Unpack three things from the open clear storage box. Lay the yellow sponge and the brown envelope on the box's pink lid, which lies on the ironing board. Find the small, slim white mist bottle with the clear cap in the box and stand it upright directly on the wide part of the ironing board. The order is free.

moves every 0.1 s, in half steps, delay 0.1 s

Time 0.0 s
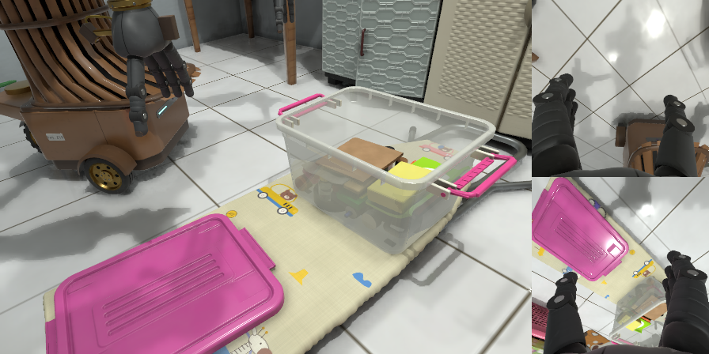C535 R451549380500600500514500599126t500425645i523574647m500574647r477574647e367480364 L507549532500600500485500401126t500576645i523426647m500426647r477426647e425513544

hold
R517500503500494500500
R544502511501484497500
R568506518502476496500
R585506522501470494500
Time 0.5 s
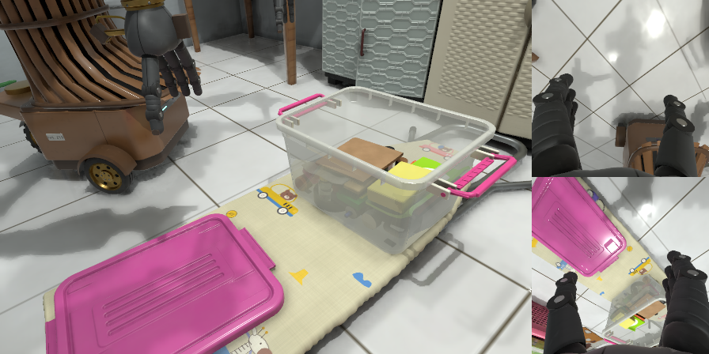C535 R457549381501600501506499600126t500425645i523574647m500574647r477574647e370487369 L507549532500600500485500401126t500576645i523426647m500426647r477426647e425513544

R595506525501468494500
R597506525501466494500
R597506525501466494500
R599506524500466493500
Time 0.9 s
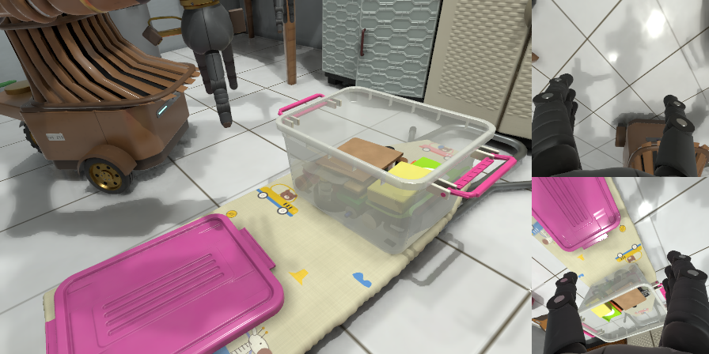C535 R479551387505600503480498598126t500425645i523574647m500574647r477574647e388503387 L507549532500600500485500401126t500576645i523426647m500426647r477426647e425513544

R599506524500466493500
R597506525501466494500
R597508525501468494500
R597508525500472493500
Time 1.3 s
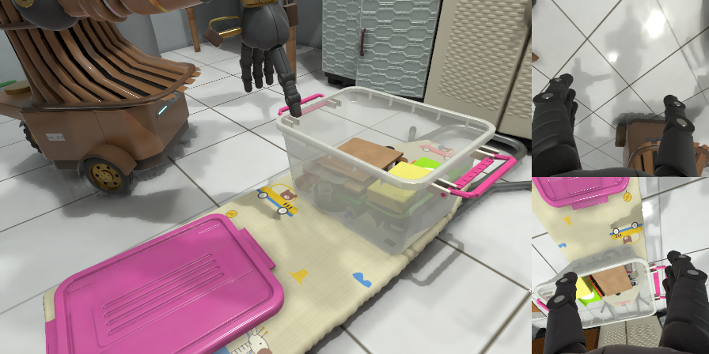C535 R501552393507600506455498589126t500425645i523574647m500574647r477574647e410508401 L507549532500600500485500401126t500576645i523426647m500426647r477426647e425513544

R597510525500474493500
R596512524501476494500
R595512522499480496500
R594514523499486496500
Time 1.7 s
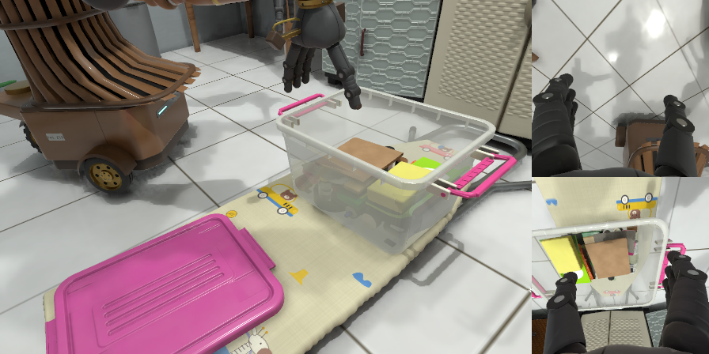C535 R523555398509599509438499579126t500425645i523574647m500574647r477574647e431503409 L507549532500600500485500401126t500576645i523426647m500426647r477426647e425513544

R581514519501492497500
R563512515
R540508509499498498500
R515502504499500498500
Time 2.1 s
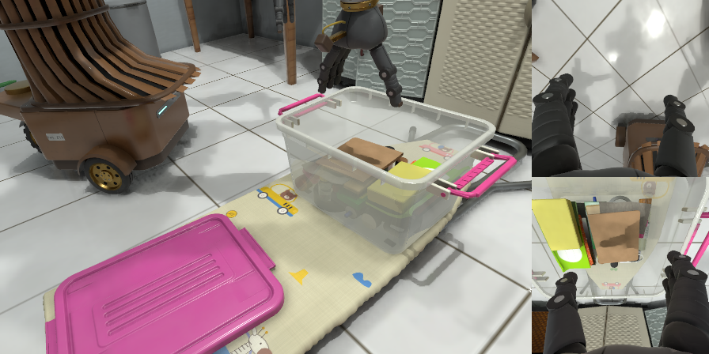C535 R539558403510599510434499575126t500425645i523574647m500574647r477574647e449493414 L507549532500600500485500401126t500576645i523426647m500426647r477426647e425513544

hold
R499500498
hold
hold
hold
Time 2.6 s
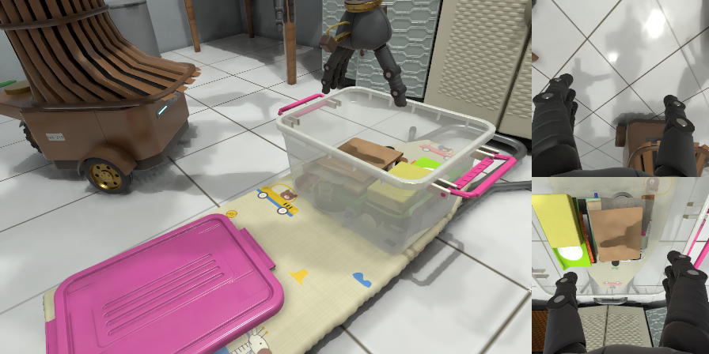C535 R540558403510599509434500575126t500425645i523574647m500574647r477574647e451492414 L507549532500600500485500401126t500576645i523426647m500426647r477426647e425513544

hold
R500510500e497512499 L500508500e500510500
R500524500e498526501 L500524500e500526500
R498538501e500538500 L500538500e500538500
R500548500e500540500 L500548500e497542499
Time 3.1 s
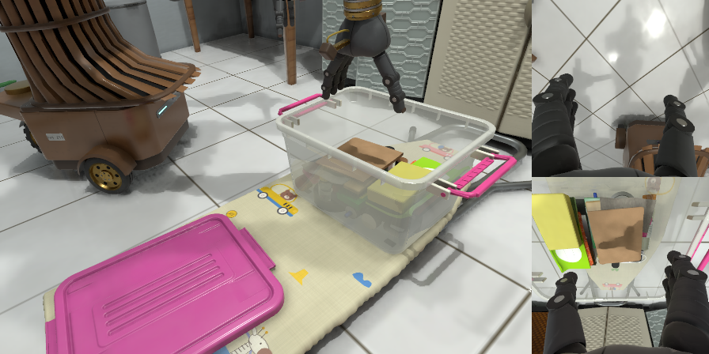C535 R540563403510599509434500575126t500425645i523574647m500574647r477574647e451495414 L507553532500600500485500401126t500576645i523426647m500426647r477426647e425515544

R500550500e500540500 L500550500e497542499
R500544500e500540500 L500546500e498540501
R500536500e500540500 L498538501e500540500
R500538500e500540500 L498536501e500540500
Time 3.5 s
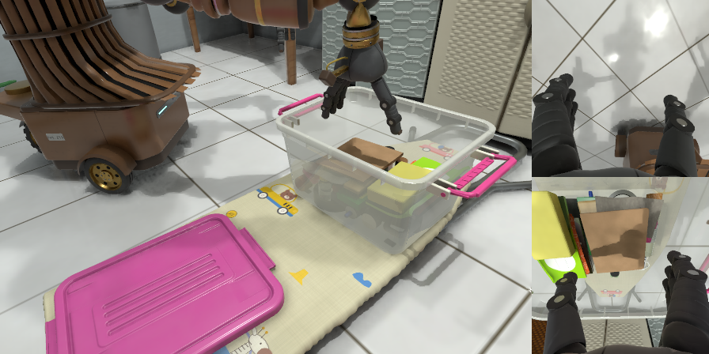C535 R540573403510599509434500575126t500425645i523574647m500574647r477574647e451504414 L507564532500600500485500401126t500576645i523426647m500426647r477426647e425525544

R500540500e500540500 L500538500e500540500
R500536500e500540500 L500536500e500540500
R500524500e497542499 L500526500e503540498
R500510500
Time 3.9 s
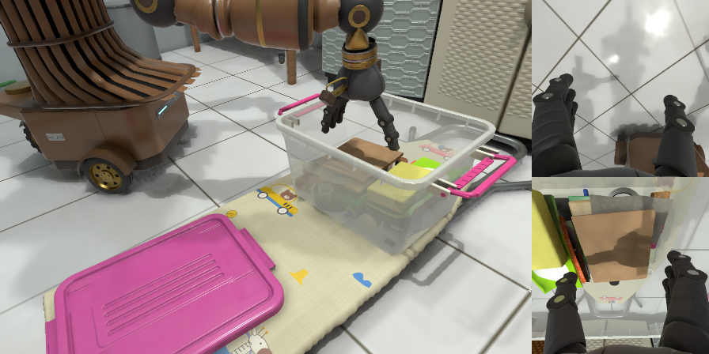C535 R540582403510599509434500575126t500425645i523574647m500574647r477574647e451513414 L507572532500600500485500401126t500576645i523426647m500426647r477426647e425534544

hold
hold
hold
hold
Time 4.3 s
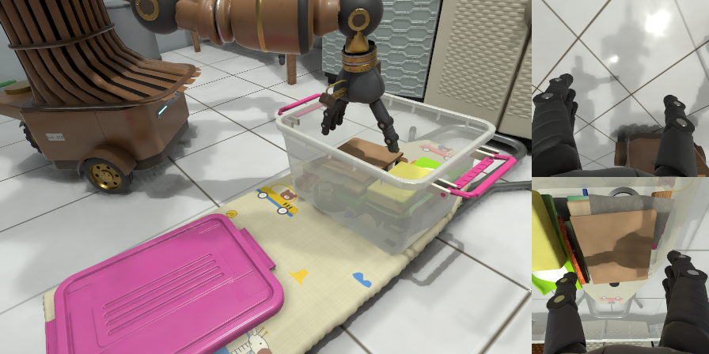C535 R540582403510599509434500575126t500425645i523574647m500574647r477574647e450516414 L507572532500600500485500401126t500576645i523426647m500426647r477426647e425536544

R509522506
R518546509
R516552509
R509544506
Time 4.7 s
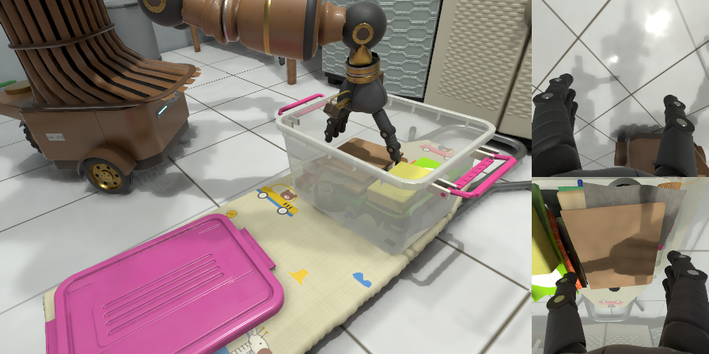C535 R543589404510599509434500575126t500425645i523574647m500574647r477574647e454513415 L507573532500600500485500401126t500576645i523426647m500426647r477426647e425536544

R505536504
R503528501
R500516500
hold
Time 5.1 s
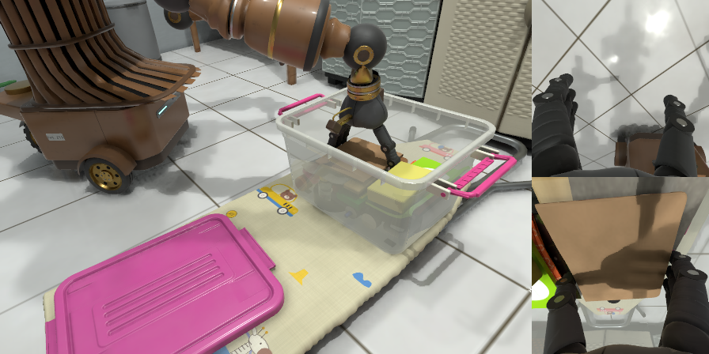C535 R544597405510599509434500575126t500425645i523574647m500574647r477574647e459507415 L507573532500600500485500401126t500576645i523426647m500426647r477426647e425536544

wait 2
Rt500502500i500498500m500498500r500498500
Rt500505500i500495500m500495500r500495500
hold
Rt500505500i500496500m500496500r500496500
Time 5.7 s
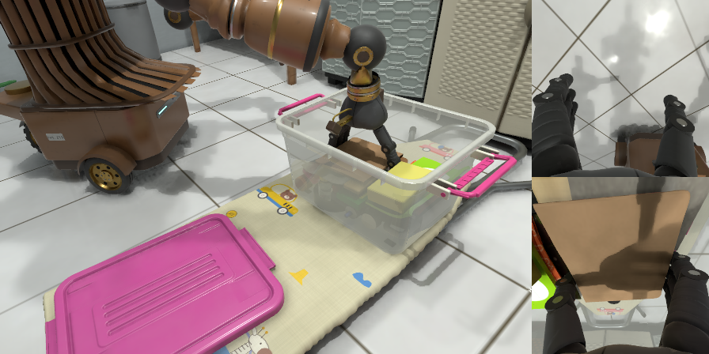C535 R544597405511599509434500575126t500427645i523570647m500570647r477570647e459507415 L507573532500600500485500401126t500576645i523426647m500426647r477426647e425536544

Rt500505500i500496500m500496500r500496500
hold
Rt500502501i500499500m500499500r500499500
Rt500512503i500494501m500494501r500494501
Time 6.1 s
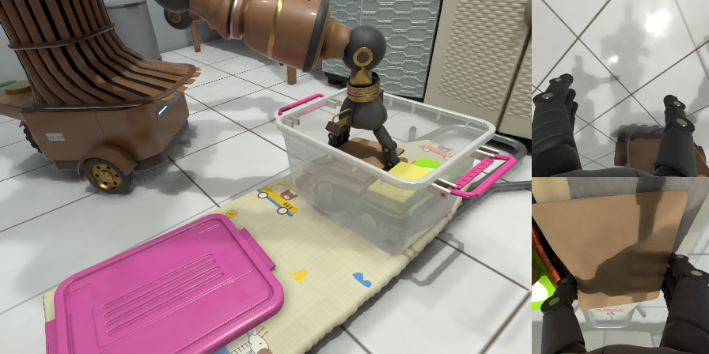C535 R544597405510599509434500575116t500432645i523566647m500566647r477566647e459507415 L507573532500600500485500401126t500576645i523426647m500426647r477426647e425536544

Rt500522504i500489502m500489502r500489502
Rt500519503i500490502m500490502r500490502
Rt500511501i500494501m500494501r500494501
Rt500501499i500499499m500499499r500498499
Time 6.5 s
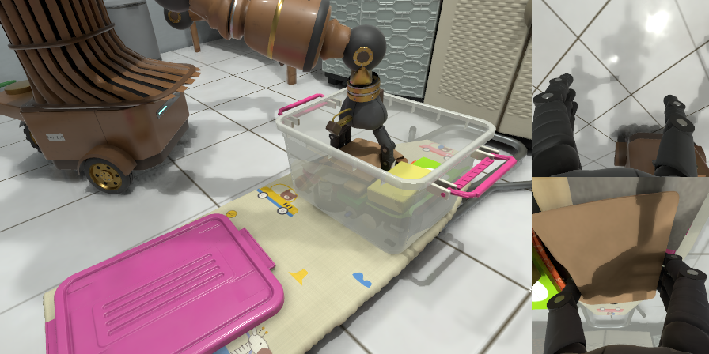C535 R544597405510599509434500575092t500447648i523557649m500557649r477558648e459507415 L507573532500600500485500401126t500576645i523426647m500426647r477426647e425536544

Rt500495498i500502499m500501499r500501499
Rr500501499
Rt500497498i500501499m500500499r500499499
Rt500498498
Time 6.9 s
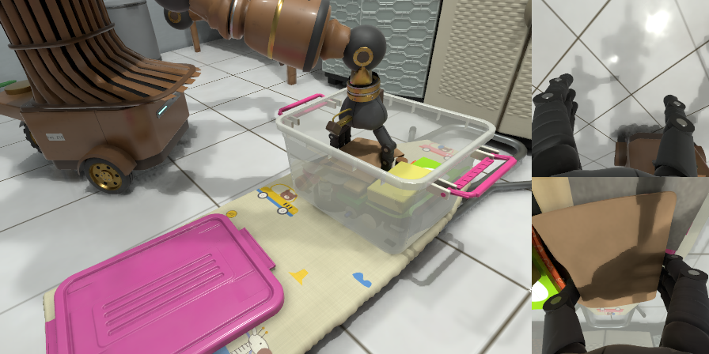C535 R544597405510599509434500575097t500444647i523558648m500558648r477559647e459507415 L507573532500600500485500401126t500576645i523426647m500426647r477426647e425536544

R500498500i500499499
R500490500m500499499r500498500
R500480500m500499500
R499474498
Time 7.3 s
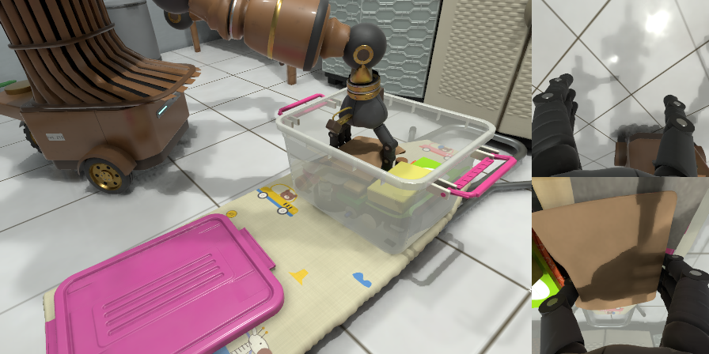C535 R544595405510599509434500575097t500442645i523557647m500557647r477557647e459508415 L507573532500600500485500401126t500576645i523426647m500426647r477426647e425536544

R500470500i500499500
R500460500
R500448500
R499448498
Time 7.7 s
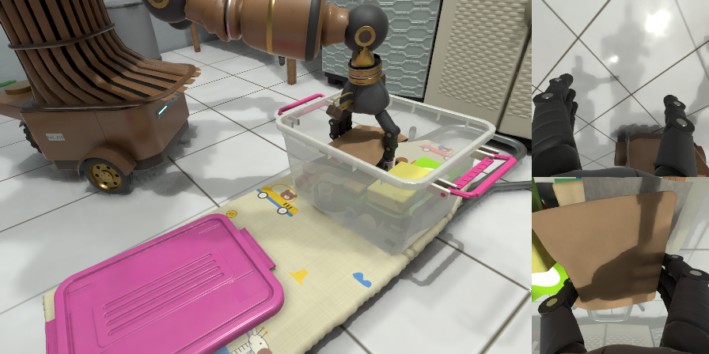C535 R544587404511599509434500575097t500442645i523556647m500556647r477557647e456511415 L507573532500600500485500401126t500576645i523426647m500426647r477426647e425536544

R500454500
R500472500
R500490500
hold
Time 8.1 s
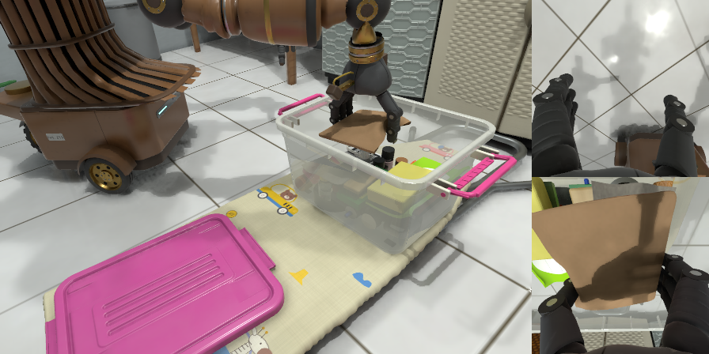C535 R543579404511599509434500575097t500442645i523556647m500556647r477557647e453513415 L507573532500600500485500401126t500576645i523426647m500426647r477426647e425536544

hold
R497470499
R492440496500502500500
R483422490
R473418482500504500500
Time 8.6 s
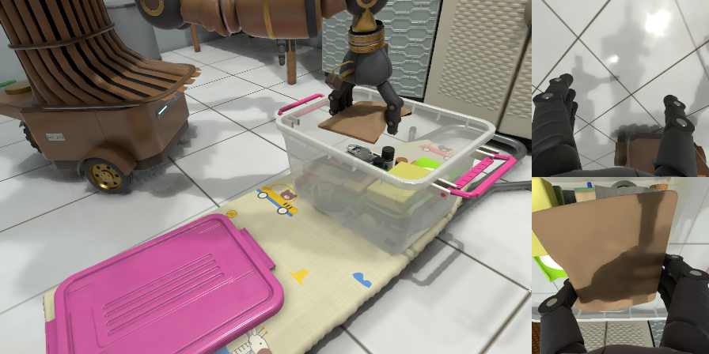C535 R543573404511599509434500575097t500442645i523556647m500556647r477557647e452514415 L507573532500600500485500401126t500576645i523426647m500426647r477426647e425536544

R452438470
R431464455501504502500
R419484449501504502500
R417496446500504500500
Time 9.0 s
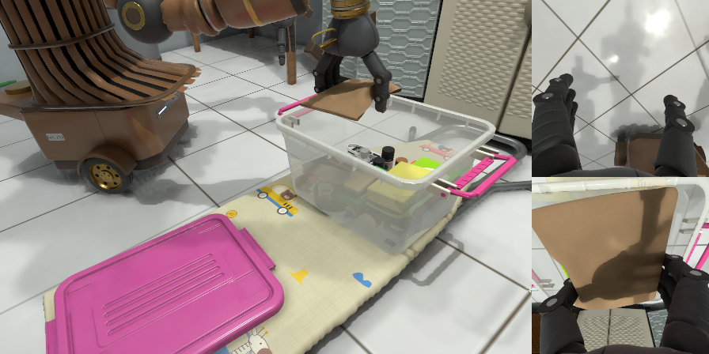C535 R532559397511599509437500577097t500442645i523556647m500556647r477557647e443520409 L507573532500600500485500401126t500576645i523426647m500426647r477426647e425536544

R415502447501504502500 L500500500
R416504448501504502500
R418508447500504500500
R417512446501504502500
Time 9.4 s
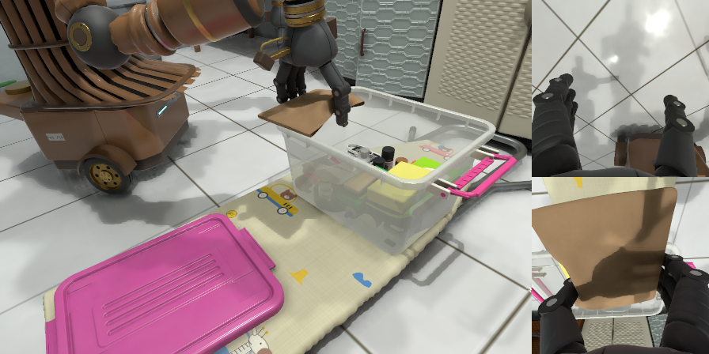C535 R513559385512599508439501579097t500442645i523556647m500556647r477557647e426524395 L507573532500600500485500401126t500576645i523426647m500426647r477426647e425536544

R418518447501504502500
R418526447500504500500
R420534448
R423538451502502499500
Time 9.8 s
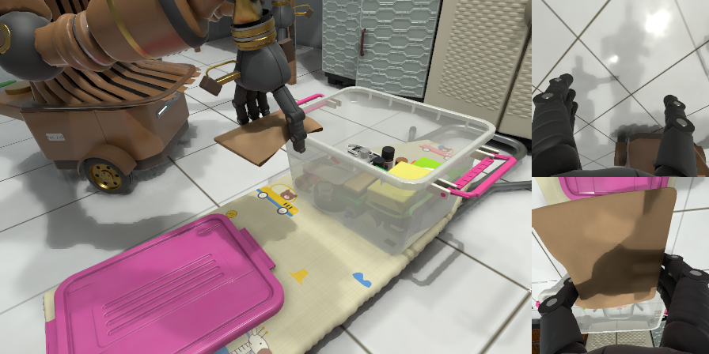C535 R495563373512599508442501581097t500442645i523556647m500556647r477557647e405521379 L507573532500600500485500401126t500576645i523426647m500426647r477426647e425536544

R424542453501504502500
R426544452501504502500
R426544452
R424544453500502500500
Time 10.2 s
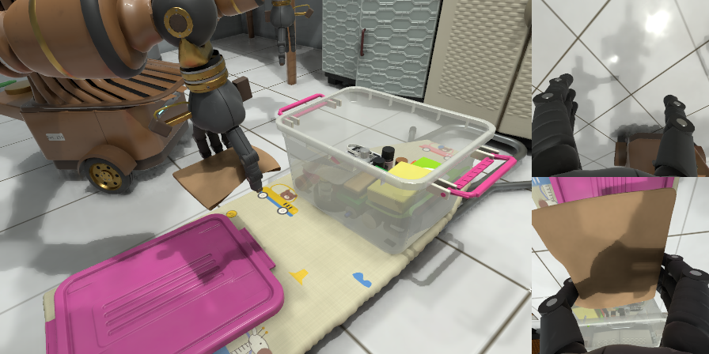C535 R478573362511599508444500583097t500442645i523556647m500556647r477557647e386511366 L507573532500600500485500401126t500576645i523426647m500426647r477426647e425536544

R424544453500504500500
R426544452
R426544452500502500500
R424544453500502500500
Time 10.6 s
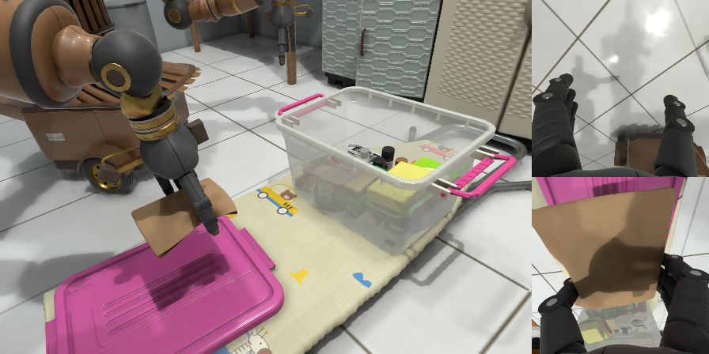C535 R461583352511599508445500584097t500442645i523556647m500556647r477557647e374498358 L507573532500600500485500401126t500576645i523426647m500426647r477426647e425536544

R424544453500502500500
R427544453500504500500
R429550457
R436556459499502498500
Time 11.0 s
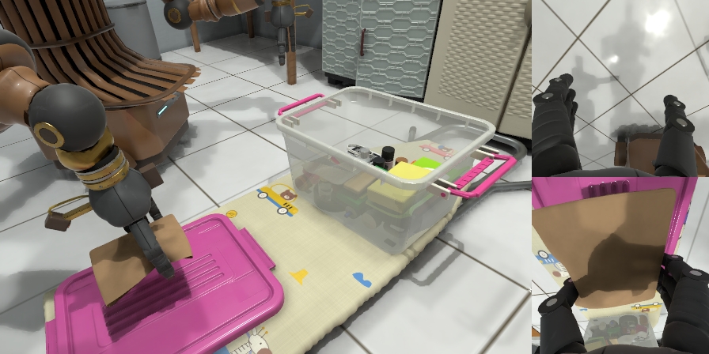C535 R445593341512599508447499585097t500442645i523556647m500556647r477557647e367490354 L507573532500600500485500401126t500576645i523426647m500426647r477426647e425536544

R454558471
R475558485
R489548495
R497534499
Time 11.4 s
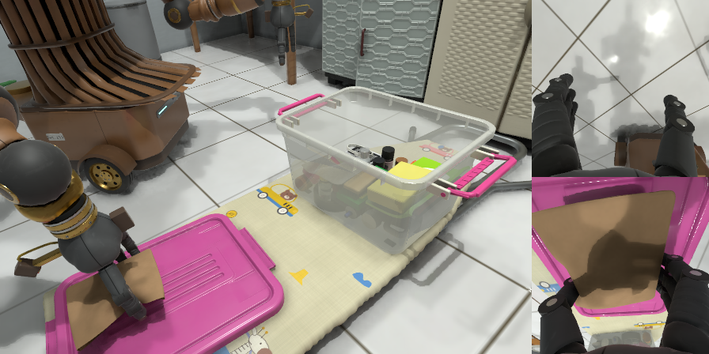C535 R435606334513599508448500585097t500442645i523556647m500556647r477557647e365497359 L507573532500600500485500401126t500576645i523426647m500426647r477426647e425536544

R500516500
hold
R500500500
hold
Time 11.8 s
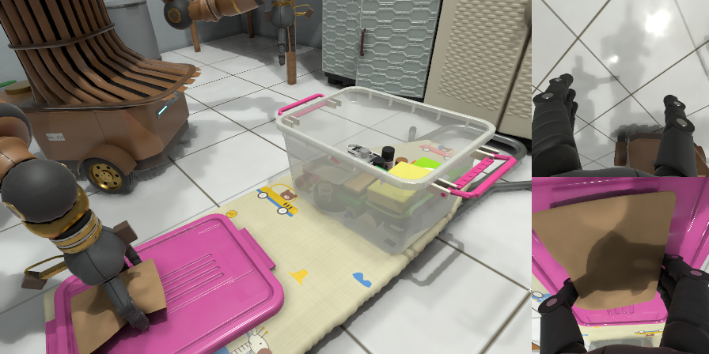C535 R434610334512599508448500585097t500442645i523556647m500556647r477557647e366501362 L507573532500600500485500401126t500576645i523426647m500426647r477426647e425536544

Rt500499500
Rt500495501i500505501m500504501r500503501
Rt500489501i500508501m500509501r500508501
Rt500487501i500516500m500512501r500511501
Ri500514499m500513499r500513499
Ri500510499m500509499r500509499
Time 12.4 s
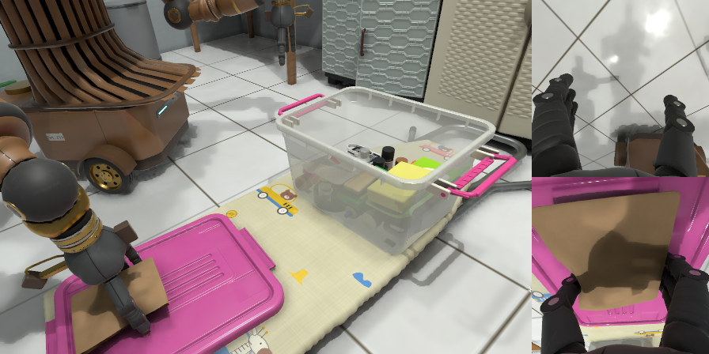C535 R434610334512599508448500585114t500433646i523564648m500565648r477565648e366501362 L507573532500600500485500401126t500576645i523426647m500426647r477426647e425536544

R500500500t500495499m500505499
hold
hold
hold
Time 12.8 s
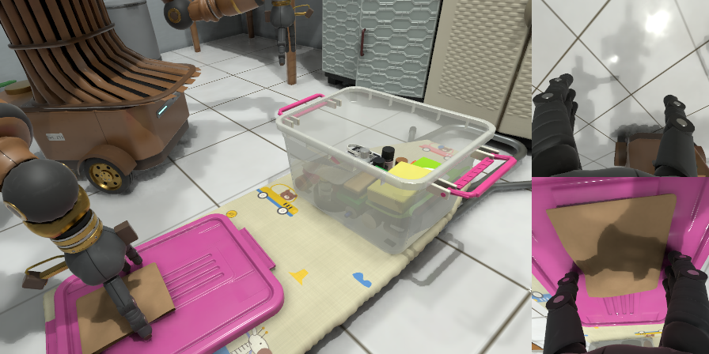C535 R434611334512599507448500585126t500426645i523575646m500574647r477574647e366501363 L507573532500600500485500401126t500576645i523426647m500426647r477426647e425536544

R500494500
R502470499500502500500
R507444500500504500500
R525430507502510499500
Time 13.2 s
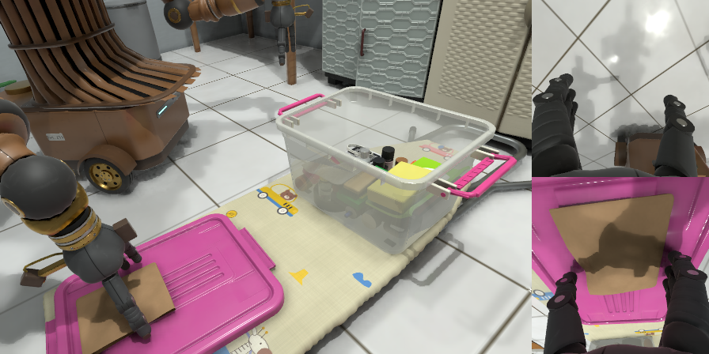C535 R434608334513599507449500586126t500424645i523575647m500574647r477574647e365499361 L507573532500600500485500401126t500576645i523426647m500426647r477426647e425536544

R546428517502518496500
R566436525502526496500 L500498500
R580448528504532495500
R584454527503536493500 L502500499
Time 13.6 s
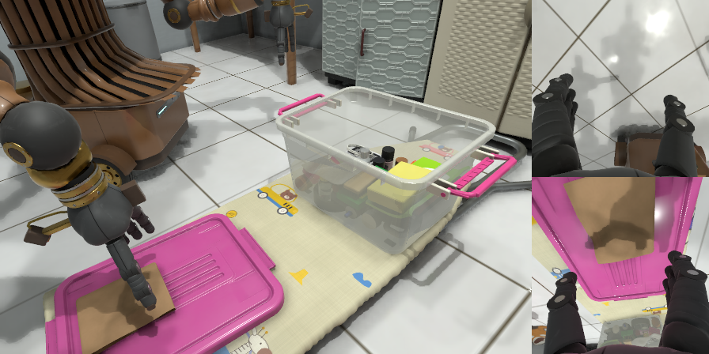C535 R444593338515599506460501592126t500424645i523574647m500574647r477574647e367487353 L507572532500600500485500401126t500576645i523426647m500426647r477426647e425536544

R584454530503536493500 L500500500
R585452529503534493500
R585454529503534493500
R586454530503536493500
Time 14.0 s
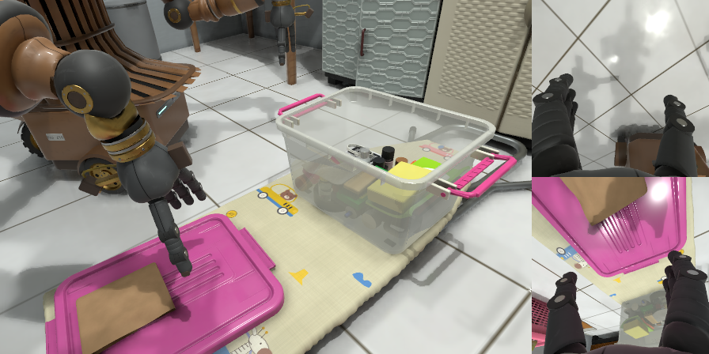C535 R463582344521598503487500599126t500424645i523574647m500574647r477574647e372492354 L507573532500600500485500401126t500576645i523426647m500426647r477426647e425536544

R586454530503536493500
R586454530503534493500
R585454532503534493500
R585454532501534494500
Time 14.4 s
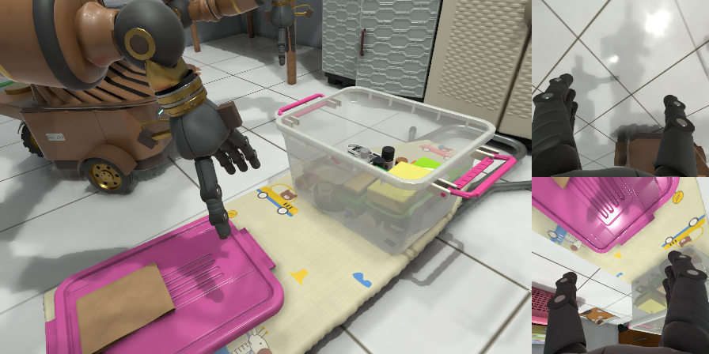C535 R482572351526596499514497599126t500424645i523574647m500574647r477574647e382505361 L507573532500600500485500401126t500576645i523426647m500426647r477426647e425536544

R588456532501534494500
R589464534503532493500
R590470535503532493500
R591478537501530494500
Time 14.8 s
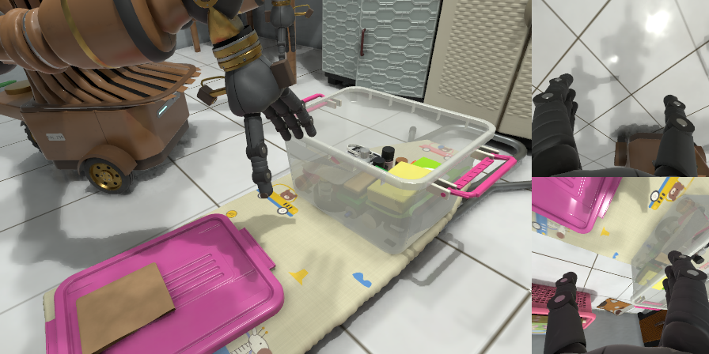C535 R502563358529595493539494592126t500424645i523574647m500574647r477574647e400518373 L507573532500600500485500401126t500576645i523426647m500426647r477426647e425536544

R592484539502528496500
R593492540502526496500 L500500500
R595496544499524496500
R595500544499524496500
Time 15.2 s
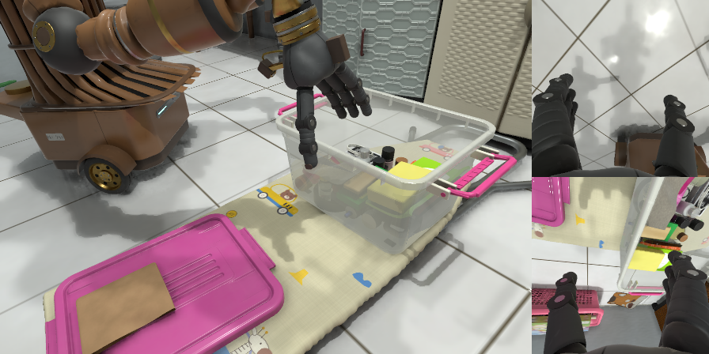C535 R522559366530595489559491580126t500424645i523574647m500574647r477574647e422523390 L507573532500600500485500401126t500576645i523426647m500426647r477426647e425536544

R594500542501524494500
R592500539501524494500
R588506536499522496500
R570534520499518496500
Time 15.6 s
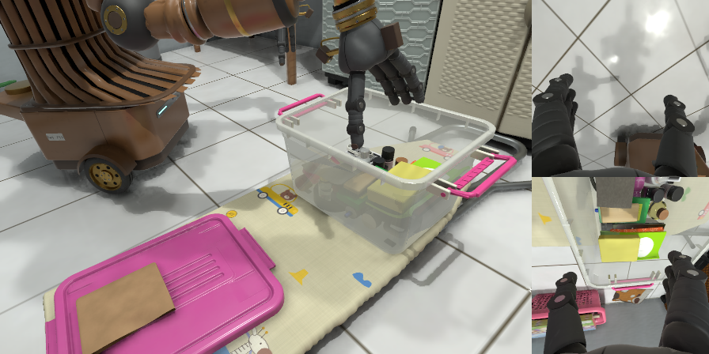C535 R544559376531594484572488568126t500424645i523574647m500574647r477574647e443518404 L507573532500600500485500401126t500576645i523426647m500426647r477426647e425536544

R546562500499512496500
R523568487
R506556484
R498532487
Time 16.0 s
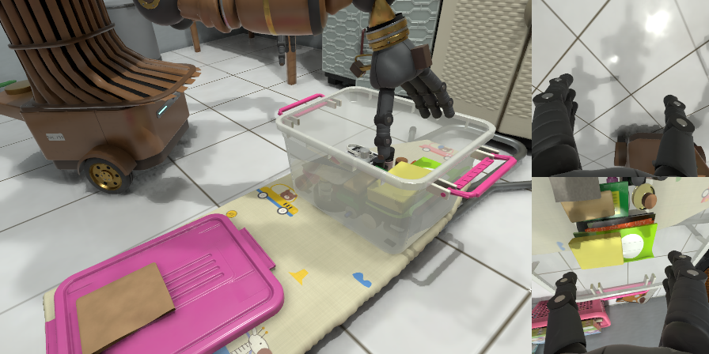C535 R556570378530593481579487561126t500424645i523574647m500574647r477574647e454511409 L507573532500600500485500401126t500576645i523426647m500426647r477426647e425536544

hold
hold
hold
hold
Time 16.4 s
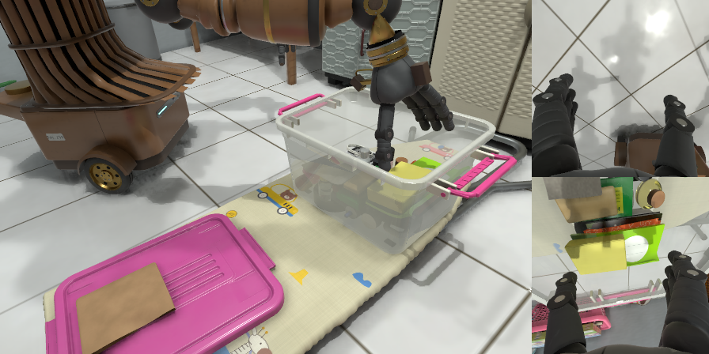C535 R555574376531593480578487561126t500424645i523574647m500574647r477574647e455510408 L507573532500600500485500401126t500576645i523426647m500426647r477426647e425536544

R495518479503498501500t500503500i500499500r500499500 L501498502
R493534461504496502500t500508503i500496502m500496502r500496502
R491538470t500503500i500496500m500497500r500497500 L500500500
R491534487t500505502i500497501m500497501r500497501 L499500498
